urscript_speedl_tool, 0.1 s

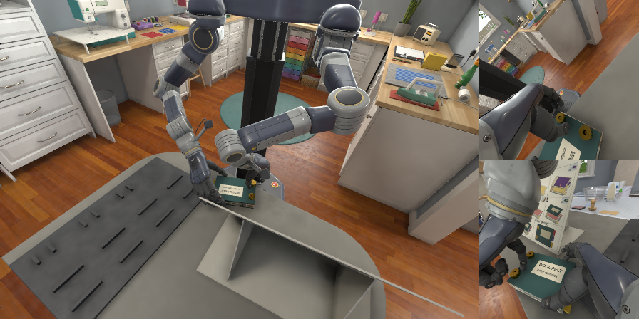R -17 561 460, 69 72 -7, -3 -7 -100, 96, tips 18 -7 123, 21 114 119, 4 97 125, -12 115 117, -28 112 97. L 94 556 480, 0 100 0, -73 0 -69, 37, tips 15 -22 124, 24 -72 125, 6 -75 126, -10 -41 63, -22 -40 58. Base. Camera 597, 5 69 73, 100 -7 0

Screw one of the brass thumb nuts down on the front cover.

speedl(in_tool([0.000, 0.000, 0.000, 0.00, 0.00, 0.00]), a=5) # right
rq_move(35) # right
set_thumb([0.000, 0.000, 0.000]) # right
set_index([0.000, 0.000, 0.000]) # right
set_middle([0.000, 0.000, 0.000]) # right
set_ring([0.000, 0.000, 0.000]) # right
set_little([0.000, 0.000, 0.000]) # right
speedl(in_tool([-0.005, 0.009, -0.030, 0.00, 0.00, 0.00]), a=5) # left
rq_move(132) # left
set_thumb([0.000, 0.000, 0.000]) # left
set_index([0.000, 0.000, 0.000]) # left
set_middle([0.000, 0.000, 0.000]) # left
set_ring([0.000, 0.000, 0.016]) # left
set_little([0.000, 0.000, 0.000]) # left
set_base([0.000, 0.000, 0.00])
